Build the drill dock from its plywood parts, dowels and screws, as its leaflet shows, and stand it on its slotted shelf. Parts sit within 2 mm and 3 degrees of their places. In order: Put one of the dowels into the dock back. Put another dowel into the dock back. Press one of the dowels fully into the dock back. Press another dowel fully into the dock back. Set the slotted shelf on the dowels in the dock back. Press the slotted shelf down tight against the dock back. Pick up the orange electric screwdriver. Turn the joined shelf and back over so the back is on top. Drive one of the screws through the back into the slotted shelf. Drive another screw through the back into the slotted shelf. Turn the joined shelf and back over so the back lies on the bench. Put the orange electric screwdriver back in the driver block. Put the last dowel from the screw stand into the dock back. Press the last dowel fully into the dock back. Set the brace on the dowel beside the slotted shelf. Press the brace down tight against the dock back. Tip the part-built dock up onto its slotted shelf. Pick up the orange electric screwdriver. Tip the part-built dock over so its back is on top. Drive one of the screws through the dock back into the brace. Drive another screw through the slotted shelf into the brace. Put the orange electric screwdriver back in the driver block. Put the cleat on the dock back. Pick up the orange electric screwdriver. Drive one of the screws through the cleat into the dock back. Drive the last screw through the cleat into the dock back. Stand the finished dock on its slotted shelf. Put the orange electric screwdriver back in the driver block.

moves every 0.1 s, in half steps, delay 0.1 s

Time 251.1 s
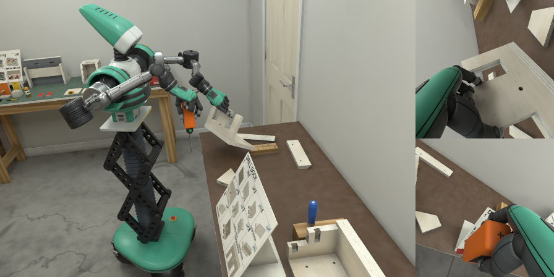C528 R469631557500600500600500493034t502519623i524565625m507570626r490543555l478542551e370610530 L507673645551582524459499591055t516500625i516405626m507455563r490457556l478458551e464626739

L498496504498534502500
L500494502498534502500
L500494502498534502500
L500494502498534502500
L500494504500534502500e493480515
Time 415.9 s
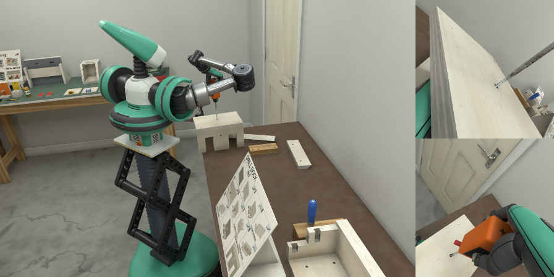C528 R496653684498600501586501551036t515523624i523573625m508574626r490543556l478541551e529614604 L499711673510501400400502490013t515470624i522442626m504442625r487442622l474443608e395687693

R497496497
hold
hold
hold
R498504499 Lm501512494r501508497l500501500
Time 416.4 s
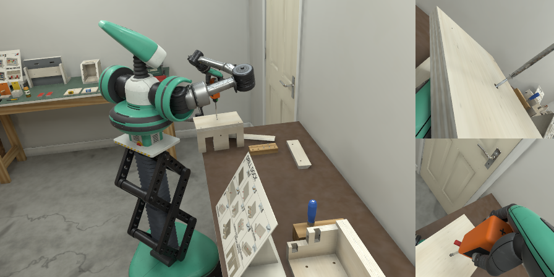C528 R496653683498600501586501551036t515523624i523573625m508574626r490543556l478541551e529614604 L499711673510501400400502490013t515470624i522442626m504442625r487442622l474443608e395687693

R498512499
R498514499
R499512497
R499510497
R499510497
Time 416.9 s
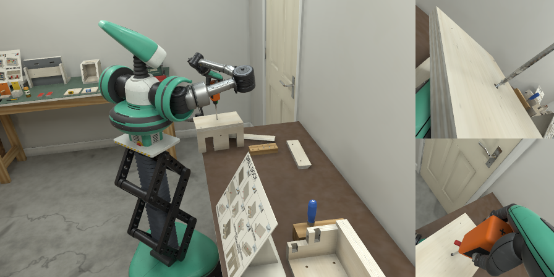C528 R496656683498600501586501551036t515523624i523573625m508574626r490543556l478541551e529616604 L499711673510501400400502490013t515470624i522442626m504442625r486442622l474443608e395687693

R499510497
R499514497499498502500
R499516497
R497518497
Lt507463483r502509496
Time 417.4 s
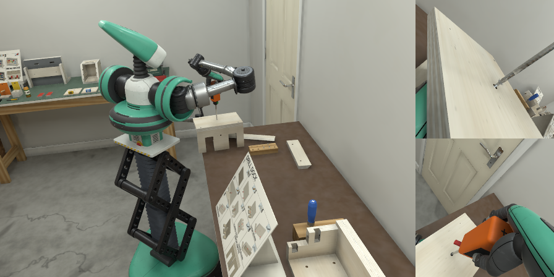C528 R496658684498600502586501551036t514523624i523573625m508574626r490543556l478541551e529616603 L499712674510499400401502490013t515470624i522442626m504442625r486442622l473443608e396687693

R498516495
R498516495t506534488m498484495
hold
hold
hold
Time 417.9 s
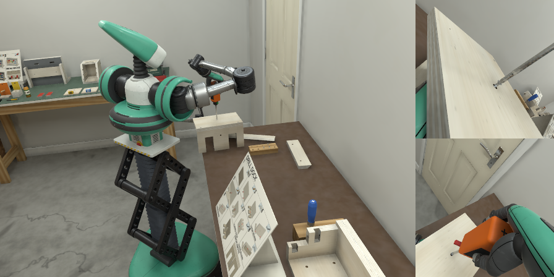C528 R496658684498600502586501552036t514523624i523573625m507574625r490543556l478541551e529617603 L499712674510499401401502490013t515470624i522442626m504442625r487442622l473443608e396687693

hold
R498514495
hold
R498514495
hold
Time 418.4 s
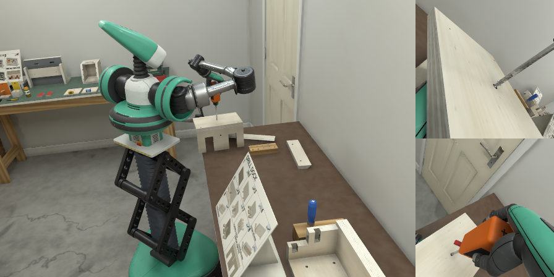C528 R496658684498600502586501552036t514523624i523573625m507574625r490543556l478541551e529617603 L499712674510499400401502490013t515470624i522442626m504442625r487442622l473443608e396687693

R497514497t507535487
hold
R497514497
hold
R496514494
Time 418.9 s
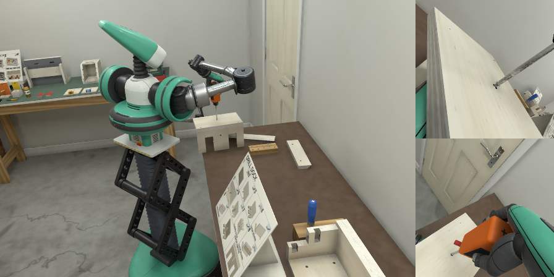C528 R496659684498600502586501552036t515523624i523573625m507574625r490543556l478541551e529617603 L499712674510499400401502490013t515470624i522442626m504442625r487442622l473443608e396687693

hold
R498514495
hold
R497514497497502501500
hold
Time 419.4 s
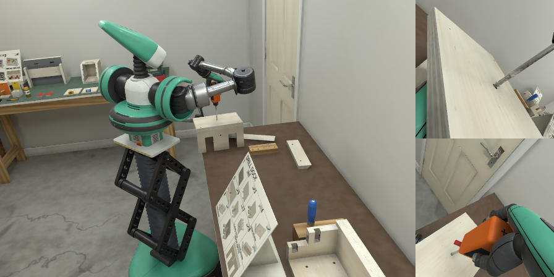C528 R496659684498600502586501552036t515523624i523573625m507574625r490543556l478541551e529617603 L499712674510499400401502490013t515470624i522442626m504442625r487442622l473443608e396687693

hold
R498514495
hold
hold
hold
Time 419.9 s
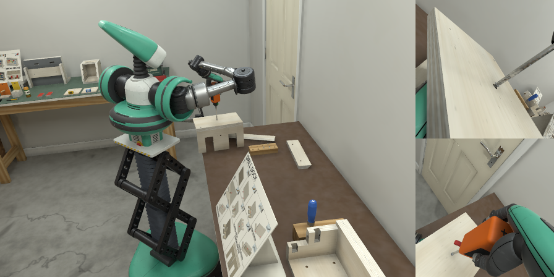C528 R496659684498600502586500552036t514523624i523573625m507574625r490543556l478541551e529617603 L499712674510499400401502490013t515470624i522442626m504442625r487442622l473443608e396687693

R497514497
hold
R498514495t508535487
hold
hold
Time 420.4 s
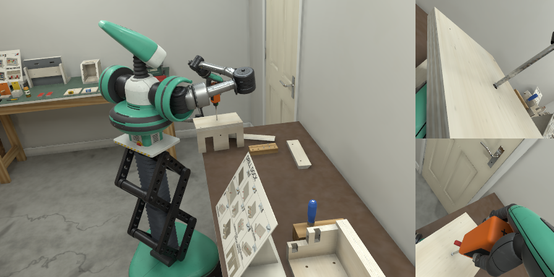C528 R496659684498600502586500552036t514523624i523573625m507574625r490543556l478541551e529617603 L499712674510499400400502490013t515470624i522442626m504442625r487442622l473443608e396687693

R497514497
hold
hold
R498514495
hold
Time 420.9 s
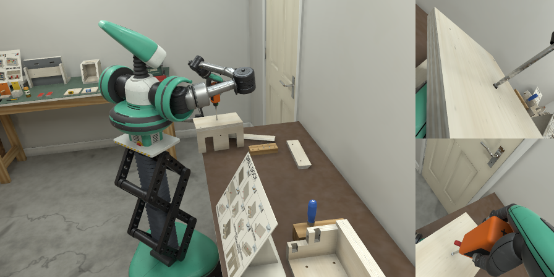C528 R496660684498600502586501552036t515523624i523573625m507574625r490543556l478541551e529617603 L499712674510499400400502490013t515470624i522442625m504442625r487442622l473443608e396687692

hold
Lt508463483i498518493r501510495
R499514497
Rt509535487
R498514495
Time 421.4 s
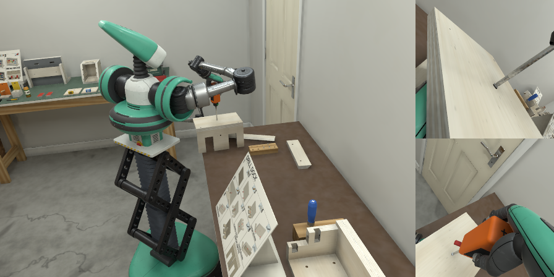C528 R496660684498600502586501552036t514523624i523573625m507574625r490543556l478541551e529617603 L499712674510499400400502490013t515470624i522442626m504442625r487443622l473443608e396687692

hold
hold
hold
hold
hold
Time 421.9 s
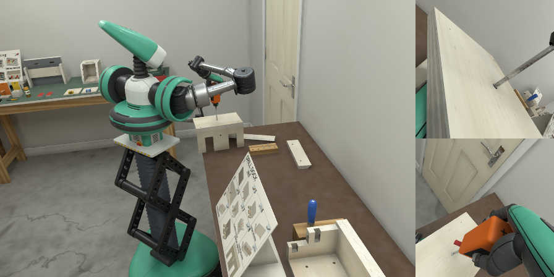C528 R496660684498600502586501552036t515523624i523573625m507574625r490543556l478541551e529617603 L499712674510499400400502490013t515470624i522442626m504442625r487443622l473443608e396687692

hold
R499512497
R497512501496502500500
R497512507491502500500
R496512509489502499500
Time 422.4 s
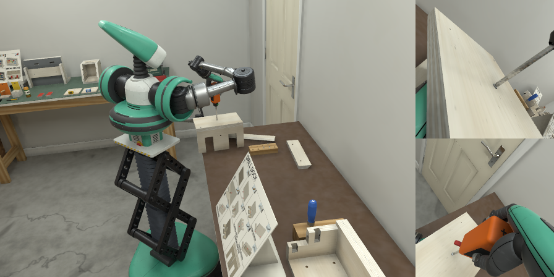C528 R496660684498600501586501552036t515523624i523573625m507574625r490543556l478541551e529617604 L499712673510499400400502490013t515470624i522442626m504442625r487443622l473443608e396687692

R496512509489502499500
R498514504
R498514499496502500500
R500514496
R499516493
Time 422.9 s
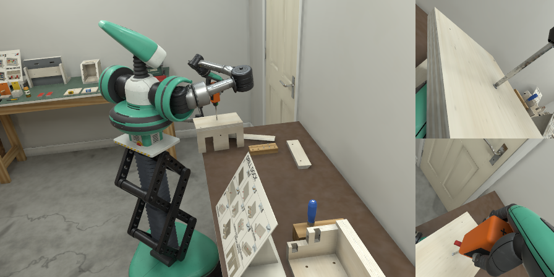C528 R496660687499600495586503552036t515523624i523573625m507574625r490543556l478541551e528617608 L499712674510499400400502490013t515470624i522442626m504442625r487443622l473443608e396687692

hold
R498516495
hold
hold
hold
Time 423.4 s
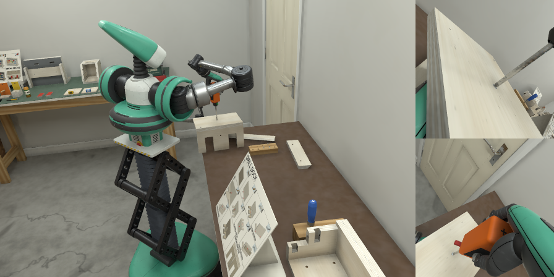C528 R496660686499600496586503552036t515523624i523573625m507574625r490543556l478541551e528617608 L499712674510499400400502490013t515470624i522442626m504442625r487443622l473443608e396687692

hold
hold
R500516496t511535487m498483495
hold
hold
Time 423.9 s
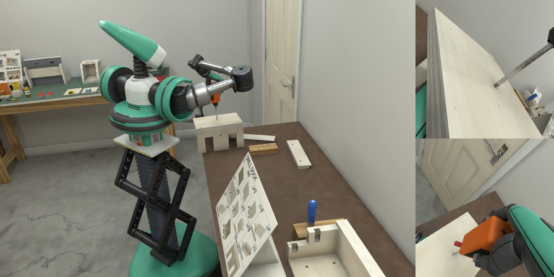C528 R496660687499600496585503552036t514523624i524572625m507575625r490543556l478541551e528617608 L499712673509499400400502491013t515470624i522442626m504442625r487443622l473443608e396687692

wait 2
R499516493
Rt512535487
hold
Li498519492l500501500
hold
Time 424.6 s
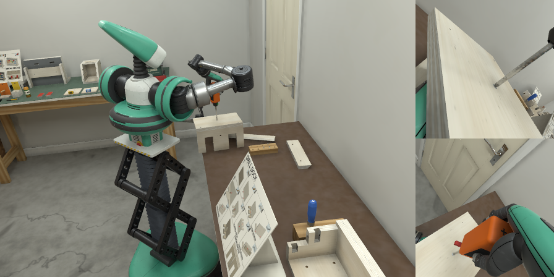C528 R496660686499600496585503552036t515523624i524572625m507575625r490543556l478541551e528617608 L499712673509498400400502491013t515470624i522442626m504442625r487443622l473443608e396687692

hold
Li500517493
hold
R500518496
Li499518492
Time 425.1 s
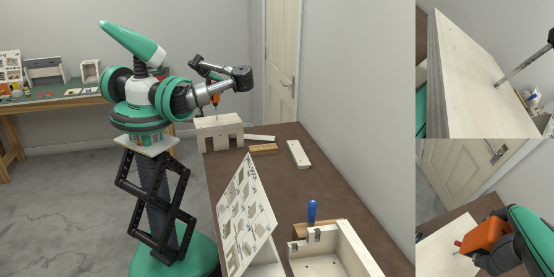C528 R496660686499600496585503552036t515523624i524572625m507575625r490543556l478541551e528617608 L499712673509498400400502491013t515470624i521442626m504442625r487443622l473443608e396687692

Rt504534488i498482496m499482494
hold
hold
hold
Rt510534488i498484496
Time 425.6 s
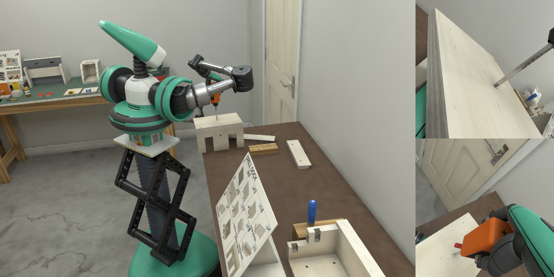C528 R495661687498600496585504552036t510522624i524571625m507575625r490543556l478541551e528617608 L499712673509498400400502491013t515470624i522442625m504442625r487443622l473443608e396687692

hold
hold
R499504493t511535488
R500492496
R499480497
R497470501
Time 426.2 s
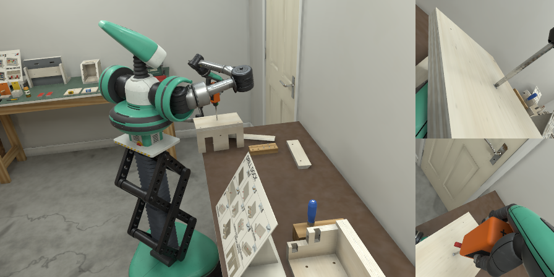C528 R496660686498600495586504552036t513522624i525572625m507574625r490543556l478541551e528616608 L499712673509499400400502491013t515470624i522443625m504442625r487443621l473443608e396687692

R497454503e495472502
R501444503500502500500e491452496
R523440493500504500500e497458477
R548444478502506501500e506480457
R573464461503508499500t501535488i498482495m499485495e516504435
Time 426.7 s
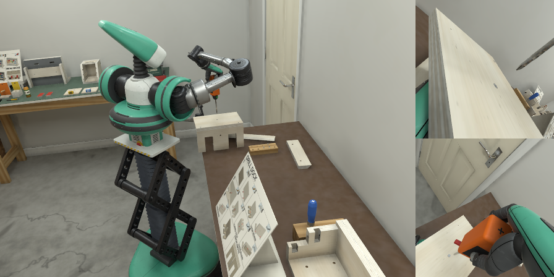C528 R497648686498600495586504550036t519522624i524573626m506573625r490543556l478541551e526608607 L499711673509501400400502491013t515470624i522442625m504442625r487443621l473443608e395687693

R590488451503508499500e519518419
R597510447504510500500e516524413
R594524448504510500500e510528415 Lt506462482i498519492l500501500
R589534450503510499500e506532419
R586542451503510499500t501535487e500532428
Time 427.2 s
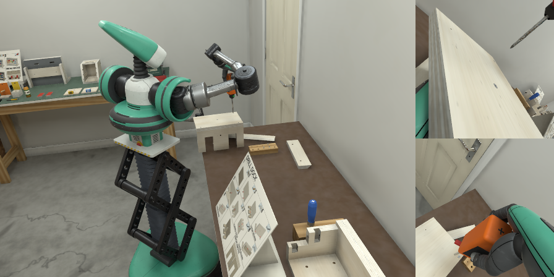C528 R521647675497600498590503543036t518522624i524573625m506573625r490543556l478541551e531613586 L499711673510501400400502490013t515470624i522442625m504442625r487443621l473443608e395687693

R583546452504510500500e497536430
R581550451504510500500
R581552451503510499500 Li496520491l500502500
R581554451503508499500
R578556454504508500500t501535487m500484494 Li499518492
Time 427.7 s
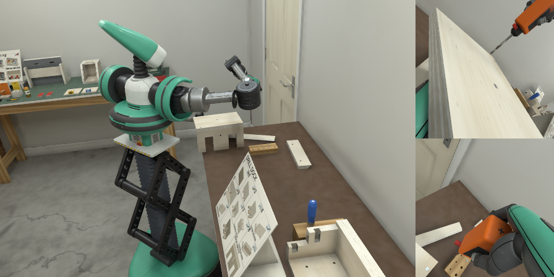C528 R544661662497600502594502534036t517522624i524573625m506573625r490543556l478541551e529622568 L499711673510501400400502490013t515470624i520443625m504442625r487443621l473444609e395686693

R573558456504510500500 Li504513495r502508496l500503499
R559560463503508499500
R540560474503504499500 Li502515494
R519550487 Li501517493
R504538495500502500500
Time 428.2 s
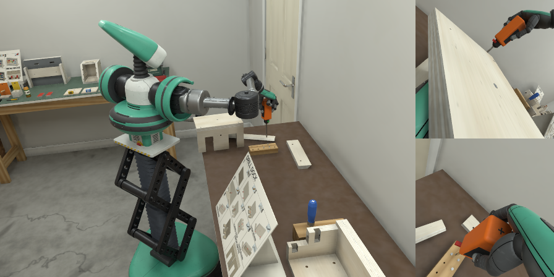C528 R562677653497600505596502528036t515522624i524572625m506574625r490543556l478541551e526627558 L499711673510501400400502490013t516470624i519442625m504442625r488443621l473444609e395686693

R497518501
Lt505463482i498518492r501507496l501503499
R498496499
hold
Li502515494r500506497l501502499
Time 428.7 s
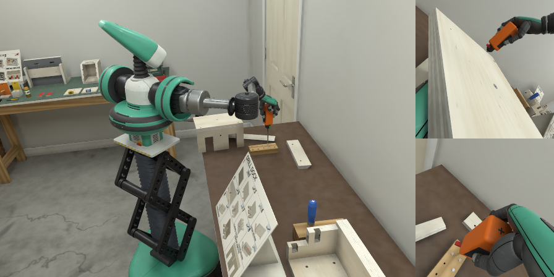C528 R563683652497600505596502527036t515522624i524572625m506574625r490543556l478541551e527628558 L499711673510501400400502491013t515470624i519442625m504442625r488443621l473444609e395686693

hold
R500502500503500499500
R500506500505500498500
R498508499507500499500
R498504499506500501500
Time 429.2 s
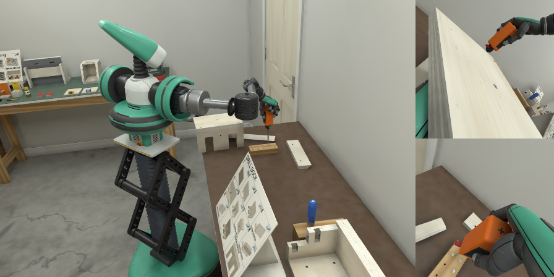C528 R564684652498600506596501527036t515522624i524572625m506574625r490543556l478541551e526628558 L499711673509501400400502491013t515470624i519442625m504442625r487443620l473444608e395686693

R499502497
hold
Li501516494r501505498l500502500
hold
hold
R500500500 Li499517493l500503499
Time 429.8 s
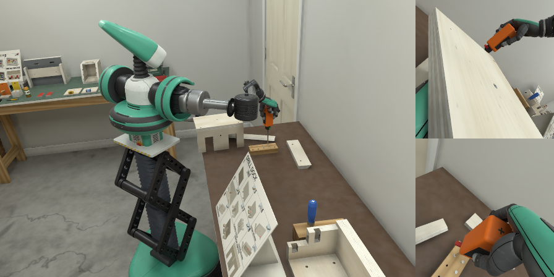C528 R563685652497600509596500527036t515522624i524572625m506574625r490543556l478541551e526628557 L499711673509501400400502491013t515470624i520442625m504442625r488443620l473444609e395686693

R500504500
R497506501
R497506501
R498504499
hold
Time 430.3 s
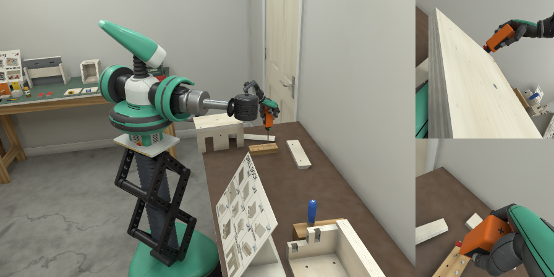C528 R564686653497600509596500527036t514522624i524572625m506574625r490543556l478541551e526629557 L499711673509501400400502491013t514470624i518442625m504442625r488443620l472444609e395686693

hold
hold
R500502500
hold
R498502499 Lt505463483i502516494r500504498l502504499
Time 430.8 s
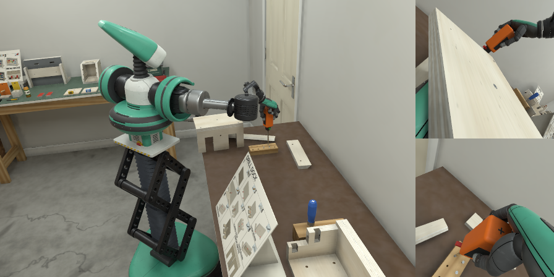C528 R564686653497600509596500527036t514522624i524572625m506574625r490543556l478541551e526629557 L499711673509501400400502491013t514470624i518442625m504442625r488443620l472444609e395686693

hold
hold
Li499517493
hold
hold
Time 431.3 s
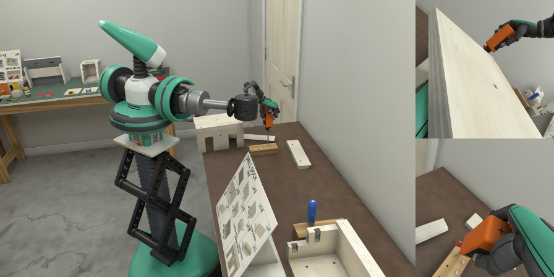C528 R564686653497600509596500527036t514522624i524572625m506574625r490543556l478541551e526629557 L499711673510501400400502490013t515470624i522442626m504442625r487442620l473444609e395686693

R500488500
R500472500
R500456500
R498450499
R498450499 Lt506462482r501503499
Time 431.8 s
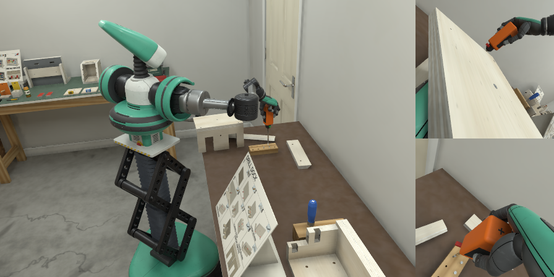C528 R564682653497600509596500527036t514522624i524572625m506574625r490543556l478541551e526628557 L499711673510501400400502491013t515470624i522442626m504442625r487442620l473444609e395686693

R500458500
R500476500
hold
hold
R498496499
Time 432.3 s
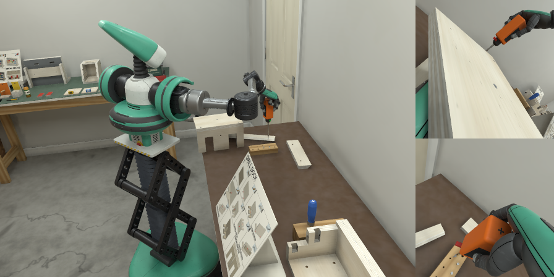C528 R564674653497600509596500527036t514522624i524572625m506574625r490543556l478541551e526627556 L499711673510501400400502490013t515470624i522442626m504442625r488442620l473444609e395686693

Rt504534488i497481495m500484495
hold
Re498508499
hold
R495498498502500501500e497512497
R485492489507504503500 Le501494507
R470494475512508508500 Li498518492r500502499l502504498
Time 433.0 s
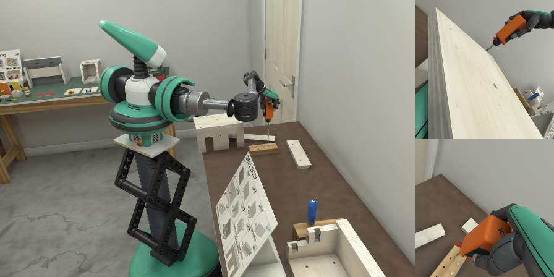C528 R563674653497599510596500527036t514522624i523572625m507574625r490543556l478541551e526629556 L499711673510501400400502490013t515470624i522442626m504442625r488442620l473444609e395687693

R455492464521512512500
R446498454526516516500
R446502449527516517500 Li500516493l502503499
R448508450528516520500
R453516450528516520500
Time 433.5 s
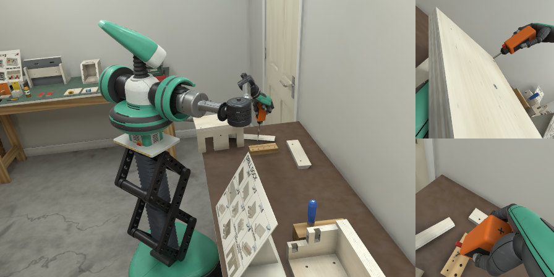C528 R552674643489595529598507516036t514522624i523572625m507574625r490543556l478541551e516626541 L499711673510501400400502490013t514470624i519442625m504442625r487442620l473444609e395686693

R458524448528516520500
R462530448528516521500
R467536447528516521500
R470538449528516520500
R470540449528516520500
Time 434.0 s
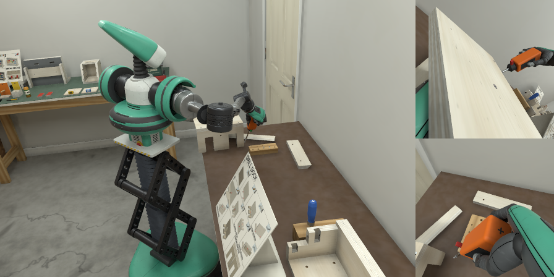C528 R541681631478581555597523505036t514522624i523573625m507574625r490543556l478541551e497622524 L499711673510501400400502490013t514470624i519442625m504442625r487442620l474444609e395686693

R470540451528516521500t506534488 Lr500501500l501503499
R469540453528516521500
R464540457528514520500
R461538460530514520500
R458538461528516521500e503444512
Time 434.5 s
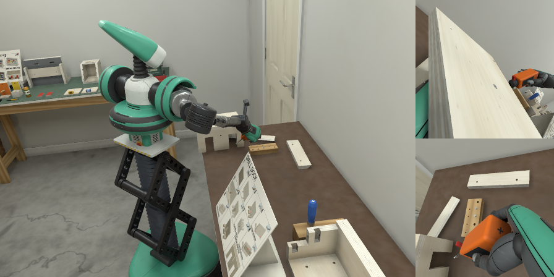C528 R533692619475558577592540499036t515522624i523573626m507574625r490543556l478541551e481618517 L499711673510501400400502490013t514470624i519442625m504442625r487441621l473444609e395686693

R457536465528516521500e542428534
R454534470528516521500e553446537
R453534472528516521500e544478524
R451532473529516522500e535506514
R451532473529514522500
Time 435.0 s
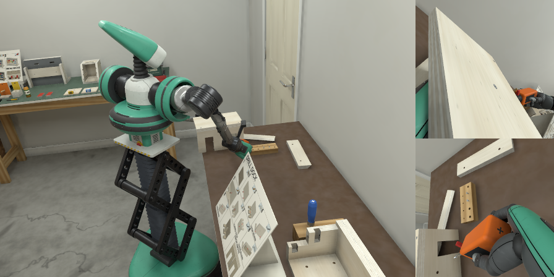C528 R522701610479531593582558499036t515522624i523573626m507574625r490543556l478541551e488605523 L499711673510501400400502490013t514470624i519442625m504442625r487441621l473444609e395686694

R451532473528514520500 Ll500504499
R451532478528514520500
R455530488526514521500e554546522
R462524500521512516500e558546531
R475514517511506509500e543534526 Li501516494l501505498
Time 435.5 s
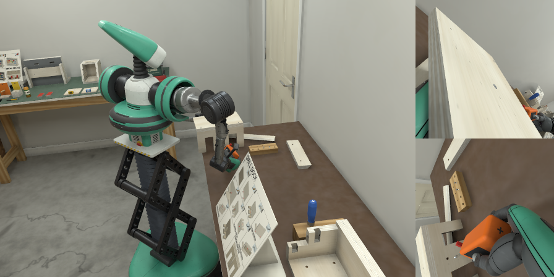C528 R510710604489503599569572505036t515522624i523573626m507574625r490543556l478541551e500614527 L499711673510501400400502490013t514470624i519442625m504442625r487441621l472444609e395686694

R486506526505502504500e528522520
R495498522
hold
hold
hold
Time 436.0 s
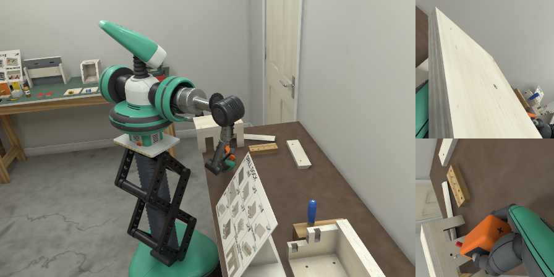C528 R507712608493497600566575507036t515522624i523573626m507574625r490543556l478541551e507620531 L499711673510501400400502490013t514470624i519442625m504442625r487441621l472444609e395686694

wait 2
R500500500
Rt504534488i499481494
hold
R500498500
hold
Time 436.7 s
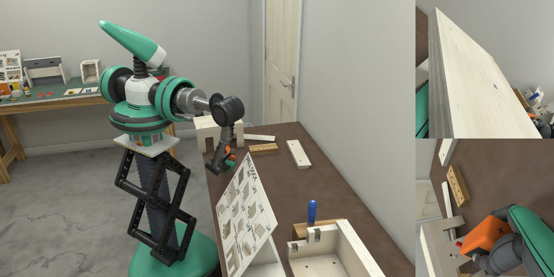C528 R507712608492497600566575507036t514522624i523573625m507574625r490543556l478541551e507620531 L499711673510501400400502490013t514470624i519442625m504442625r487441621l472444609e395686694

R501498503
R501500512
R504502520501502498500 Lr500501500l502505498
R507502523
R506500520500502500500e511508509
